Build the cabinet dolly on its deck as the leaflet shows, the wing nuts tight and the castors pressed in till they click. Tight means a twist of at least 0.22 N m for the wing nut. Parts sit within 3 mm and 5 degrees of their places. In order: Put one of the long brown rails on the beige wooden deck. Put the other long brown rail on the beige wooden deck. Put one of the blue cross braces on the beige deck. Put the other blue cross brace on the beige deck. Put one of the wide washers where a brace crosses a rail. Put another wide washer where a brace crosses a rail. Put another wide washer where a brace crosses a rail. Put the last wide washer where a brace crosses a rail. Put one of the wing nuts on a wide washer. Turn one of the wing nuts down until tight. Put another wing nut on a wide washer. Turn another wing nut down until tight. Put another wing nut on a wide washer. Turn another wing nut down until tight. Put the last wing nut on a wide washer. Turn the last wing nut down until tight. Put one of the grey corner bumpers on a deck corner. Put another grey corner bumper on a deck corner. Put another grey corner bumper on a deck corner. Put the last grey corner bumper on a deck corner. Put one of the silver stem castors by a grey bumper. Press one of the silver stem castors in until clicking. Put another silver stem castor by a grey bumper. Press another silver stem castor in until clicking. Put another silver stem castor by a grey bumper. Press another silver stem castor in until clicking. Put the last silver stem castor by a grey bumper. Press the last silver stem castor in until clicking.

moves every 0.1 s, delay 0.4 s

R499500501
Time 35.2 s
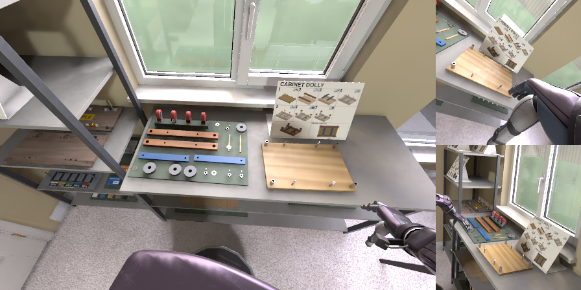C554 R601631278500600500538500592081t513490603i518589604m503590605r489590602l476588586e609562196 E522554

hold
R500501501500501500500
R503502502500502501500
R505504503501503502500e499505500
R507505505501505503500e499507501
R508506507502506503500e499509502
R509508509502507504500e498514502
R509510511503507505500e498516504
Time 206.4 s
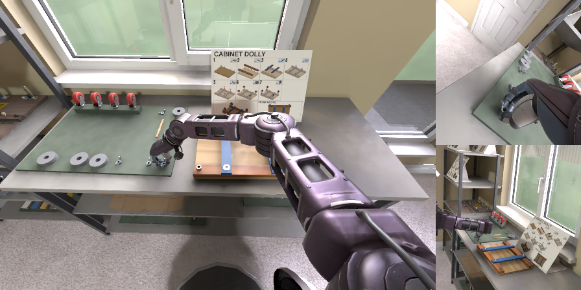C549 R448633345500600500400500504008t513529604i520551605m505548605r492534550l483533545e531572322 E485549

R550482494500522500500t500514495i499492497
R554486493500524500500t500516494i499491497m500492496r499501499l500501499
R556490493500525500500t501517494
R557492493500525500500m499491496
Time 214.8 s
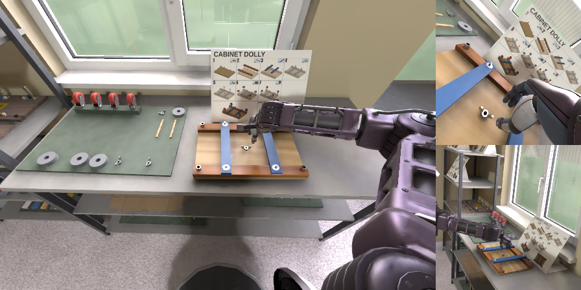C549 R530616362501600500500500600028t513519604i520559605m505560605r492534555l482533550e587559304 E485549

R492511499
R486524500
R488531500
R494529500
R498523499
R499516499
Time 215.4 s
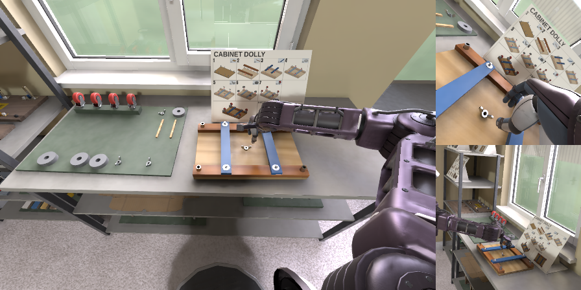C549 R528619362501600500500500600028t513519604i520559605m505560605r492534555l482533550e585561306 E485549

R499508499
hold
hold
Rt500505500i500496500m500496500
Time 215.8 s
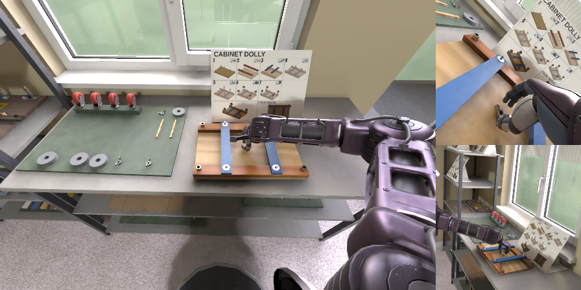C549 R526630362501600500500500600028t513519604i520559605m505560605r492534555l482533550e583566307 E485549

hold
Rt500505500m500496500
Rt500504500i500496500m500496500
Rt500504500m500496500
Rt500504500i500496500m500496500
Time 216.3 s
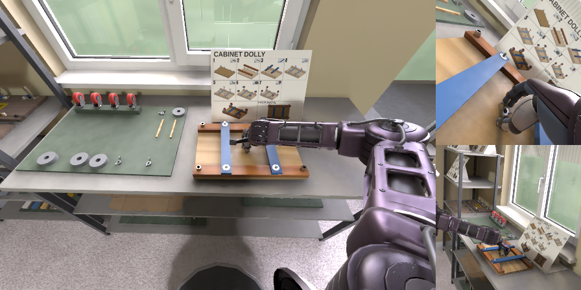C549 R526631362501600500500500600024t513521604i520557605m505558605r492534555l482533550e583566307 E485549

Rt500504500i500496500m500496500
Rt500504500i500496500m500496500
Rt499500500i499496500m501500500
Rt500503499i499499500m500499500
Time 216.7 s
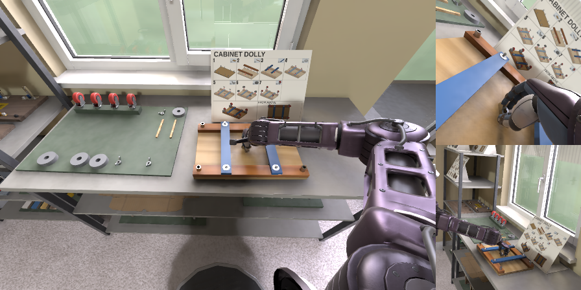C549 R526631362501600500500500600015t513526605i520553605m505553605r492534555l482533550e583566307 E485549

Rt500510497i499497499m500496498r500500499l500500499
Rt502517494i499495498m499493497r500500497l500500498
Rt501513495i499495498m500494497l501500498
Rt501512496m500493497l501500498
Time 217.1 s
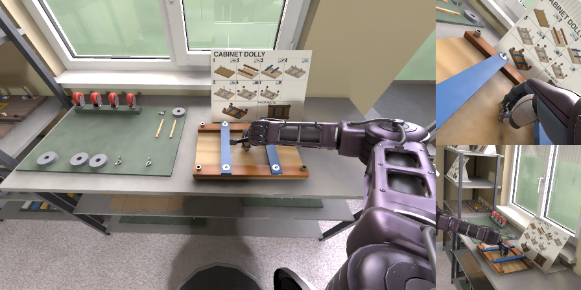C549 R526631362501600500500500600011t513527605i520550605m505551605r492534555l482533550e583566307 E485549

Ri499494498r500500498l501501498
Rr500500498l500500498
Rr500500498l500500498
R499498499
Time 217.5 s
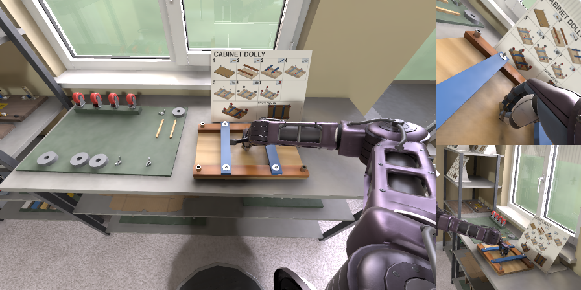C549 R526631362501600500500500600008t513530604i520550605m505551605r492534553l482533548e583566307 E485549

R500487499t501513496m499492497r500500498l500500498
R500476498r500500498e506486498
R502475496l500501499
R505479493i498494498r500501498l500501499
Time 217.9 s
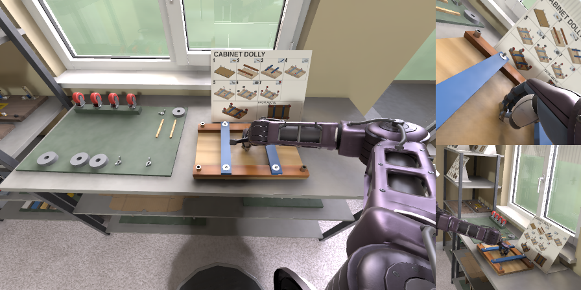C549 R526631362501600500500500600008t513529604i520549605m505551605r492534551l482533546e583566307 E485549

R512483486t501514495
R519484476i498493498l500501499
R529486464t502515494m500492496r499501499
R536487456t502516494i499492497m500491496
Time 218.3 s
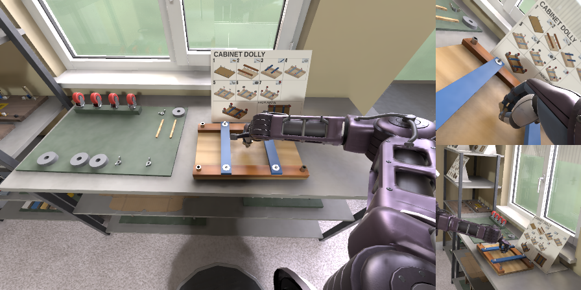C549 R527623361501600500500500600008t513530604i520549605m504551605r492534549l482533544e585562306 E485549

R537489455l500501500
R532492461t501516494r500501499
R523495471
R516497480499500500500
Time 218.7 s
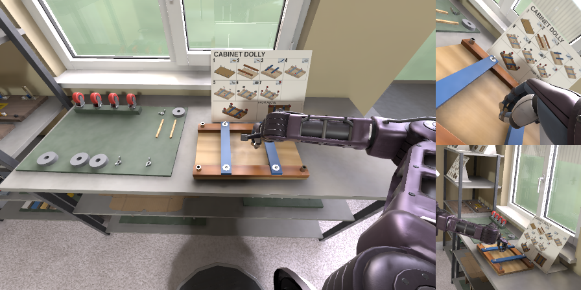C549 R536617350501600501500499600007t513530604i519550605m504550605r492535547l482535543e598558293 E485549

R508498490
hold
hold
hold
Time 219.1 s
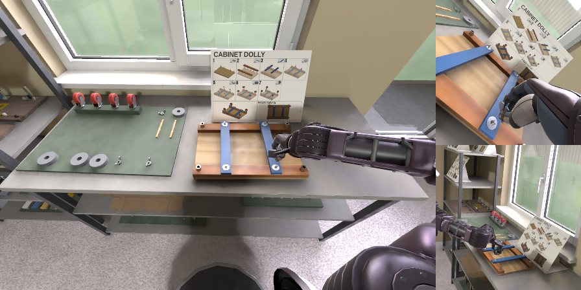C549 R548614336500600501500499600007t514530604i520549605m504550605r491536547l482535543e606556278 E485549

hold
hold
Rt500515494
hold
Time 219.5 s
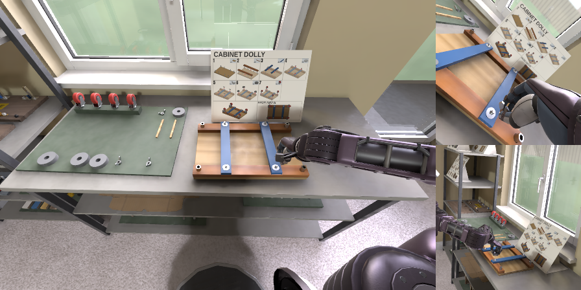C549 R550614334500600500500500600007t514530604i520549605m504550605r491536547l482535543e607556277 E485549

hold
R496506500
R493512501
R493515501
R495513500
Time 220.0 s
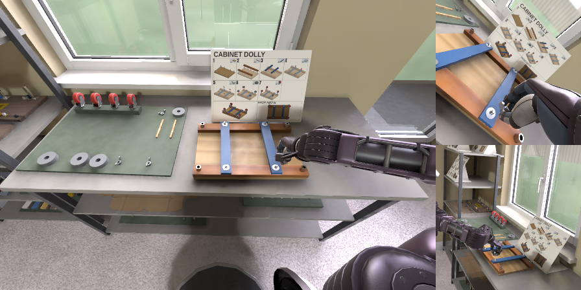C549 R550614335500600500500500600007t513530604i520549605m504550605r491536547l482535543e607556277 E485549

R498507499
hold
hold
hold
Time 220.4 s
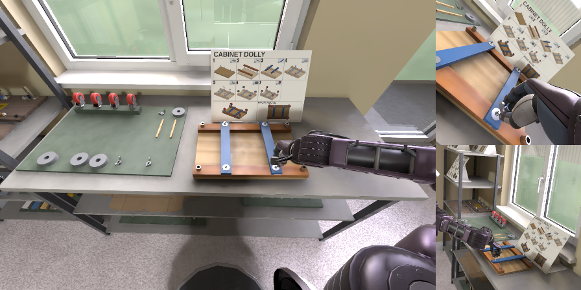C549 R548619335500600500500500600007t513530604i520549605m504550605r491536547l482535543e605557280 E485549

R499501500
R499503500500500501500
R499505500
R499505500
R499506500
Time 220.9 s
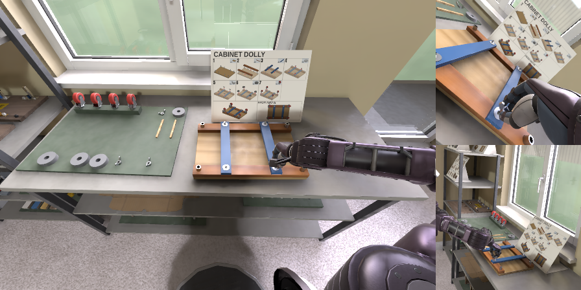C549 R548620335500600500500500600007t513530604i520549605m504550605r491536547l482535543e605558280 E485549

R499506500
R499504500
R499500500
hold
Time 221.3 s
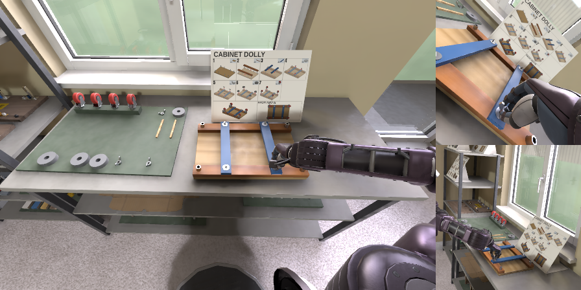C549 R547622335499600500500500600007t513530604i520548605m504550605r491536547l482535543e605558281 E485549

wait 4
Rt500513496i499495499m500492497
Rt500505499i500498500m500497499
Rt500499500i500501500m500501500
Rt500497500i500503500m500503500
Rt500497500i500504500m500504500
hold
Rt500498500r500500501
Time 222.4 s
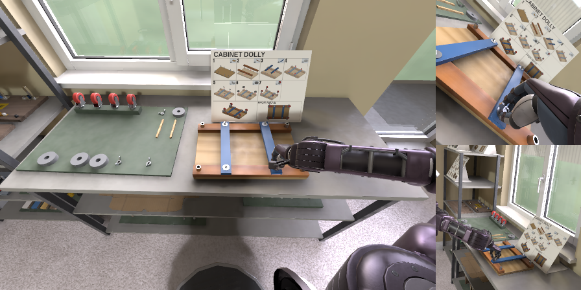C549 R547622335499600500500500600008t512528604i520548605m504550605r491536547l482535543e605558281 E485549

Ri500502500m501501500l500500502
R500498500t501497500i500504500m501502500r500498505l500498504
R500491501r500499504l501498505
R501484504r500498506l500499503
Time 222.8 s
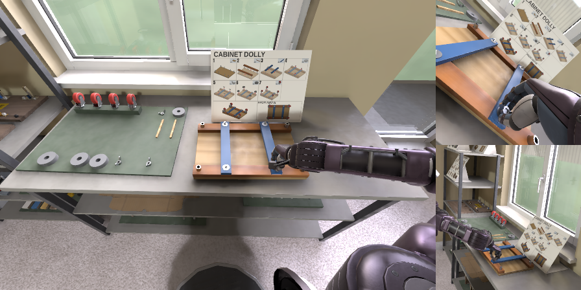C549 R547623335499600500500500600015t512525604i520552605m504554605r491536547l482535543e605558281 E485549

R504483508t500499500
R506486511l500500501
R504492508r500500502
R501497504l501499502
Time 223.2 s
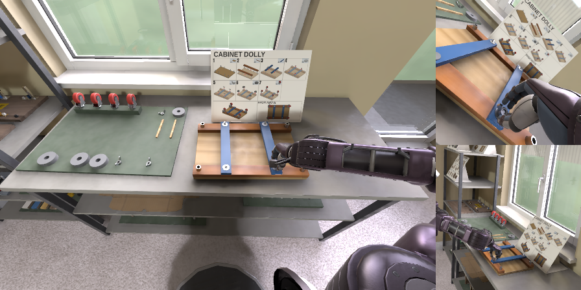C549 R548619336499600500500500600021t513523604i520556605m505556605r492534552l482533547e605558280 E485549

Rl501499502
Rl500500501
Ri500501500l500500501
Rt510504500i500509501m501504501r500500501
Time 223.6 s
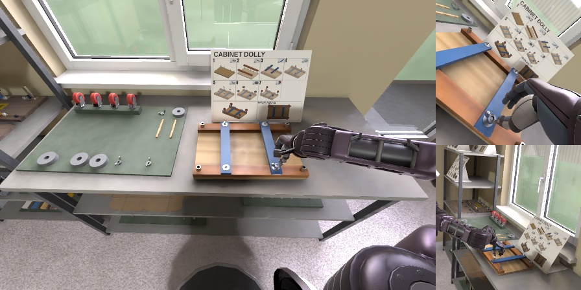C549 R550616339499600500500500600021t513522604i520556605m505556605r492534555l482533549e606557279 E485549

Rt531518495i501527499m501520504r500499511l500499503
Rt542534482i502547490m500546499r497519539l498504522
Rt534547469i502552479m499559486r494562541l490532537
Rt507550462i501536480m498551478r494587514l487564523
Rt492536471r496571490l487563504
Rt493517486i499503496r499535481l489539489
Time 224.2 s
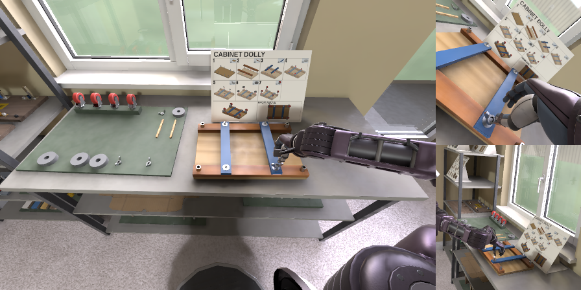C549 R550616339499600500500500600027t532530604i521573606m506568608r492532562l482532552e606557279 E485549

Rt497502499i497495505m499498502r500508493l497512492
Rt499488509i492470519m499471516r501485511l499497502
Rt490477512i492443522m500428509r503445516l504469511
Rt480467507i495435513m501419479r505419490l511441497
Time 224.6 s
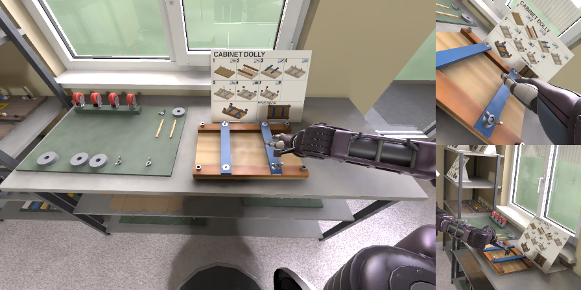C549 R550616339499600500500500600025t552584564i522617586m504626589r485616587l469593581e606557279 E485549

Rt471463496i500450502m502441458r505432461l512442475
Ri501474497r503466456l505464464
Rt487484495l504490476
Ri500496499r501500493l503499490
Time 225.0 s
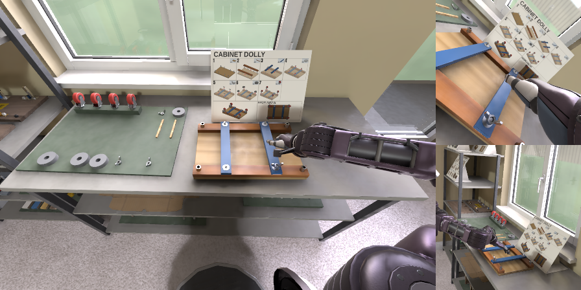C549 R550616339499600500500500600000t545570574i514579607m503577605r487585601l470581586e606557279 E485549

Rt498499499i500497499r500500498l501500496
R499506499500500499500t499499499
R499513499t499499499
R499513500t499499499
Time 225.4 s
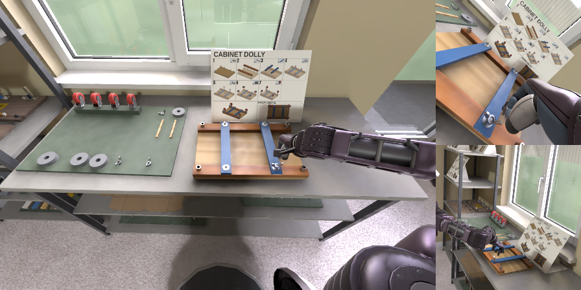C549 R550616339499600500500500600000t520539569i514542605m505537563r492534557l481533553e606557279 E485549

R500509499
R504505496
R508502493
R508500489
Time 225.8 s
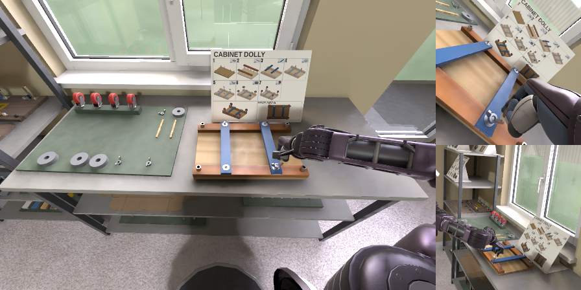C549 R550619339500600500500500600000t518537568i514540605m505537563r491534556l481533550e605558280 E485549

R504499485
R499500484
R495500486i500498499
R490500490
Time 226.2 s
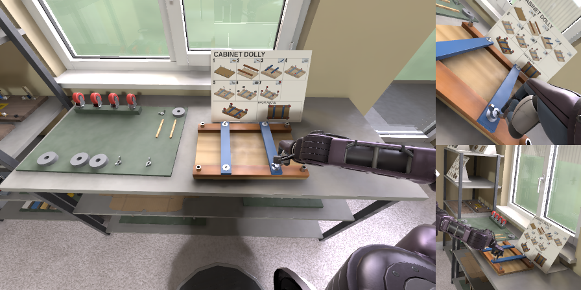C549 R552621337500600500500500600000t518537567i514540605m505537563r491534556l481533550e607557277 E485549

R486500494500500500500i501495498
R484500500i501494498
R484501505i501494498
R485501509
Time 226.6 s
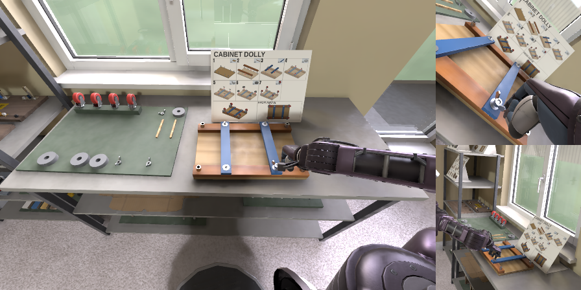C549 R551621332500600500500500600000t518537567i514545606m505537563r491534556l481533550e607557275 E485549

R486501512i501496499
R491500515i500500501
R498500516i500502501
R504499514
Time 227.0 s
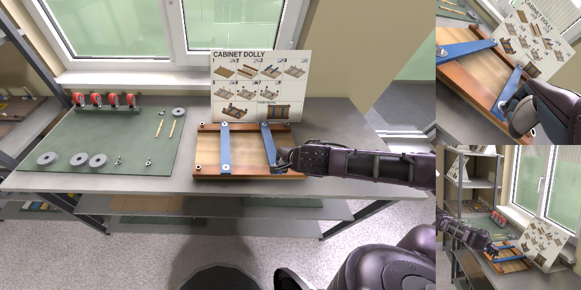C549 R546621332500600500501500600000t518537567i515540604m505537563r491534556l481533550e604559281 E485549

R508499510i499500500
R512499505i499501500
R513499500i499502500
R514499495
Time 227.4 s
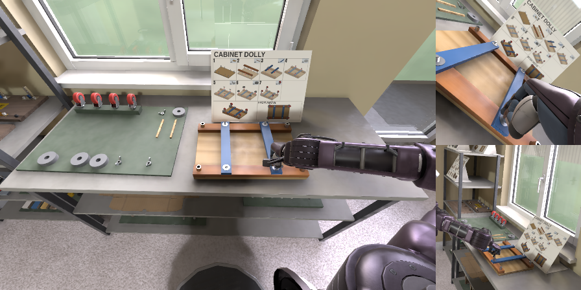C549 R545622338500600500500500600000t518537568i515536603m505537563r491534556l481533550e603559284 E485549

R513500491i499503501
R510500487
R506500485i499502501
R500500484i499504501
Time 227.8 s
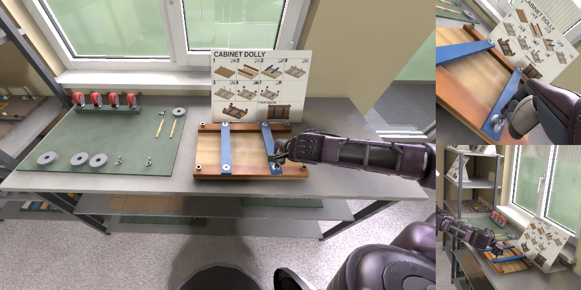C549 R549621339500600500500500600000t518536568i515536603m505537563r491534556l481533550e605558280 E485549

R496500485
R491500489
R488500493i501495499
R485501498
